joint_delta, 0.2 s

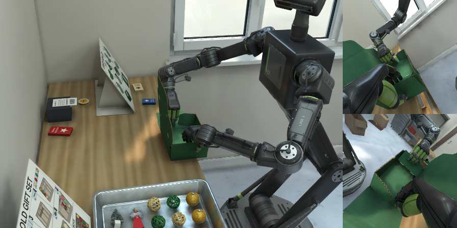R joints 51 39 -56 82 92 -73 -67, 487 -158 852, 4 0 -100, -9 100 -1, 0, tips 16 38 123, 21 50 124, 4 51 125, -13 52 121, -28 53 109. L joints 43 43 -57 96 101 -55 -58, 439 81 867, 2 -29 -96, -6 95 -29, 38, tips 15 -23 124, 21 -75 125, 3 -76 125, -12 -74 121, -28 -74 109. Torso joints 443. Base. Camera 806 1357 1791, -17 -85 -51, -98 19 2

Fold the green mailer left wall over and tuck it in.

R499501501501499502502500t503530485i498483491m501491495r501495498l501499500 L451502551476588502403506t500502500i499496500m501498500r500495500l500497500 B500500500
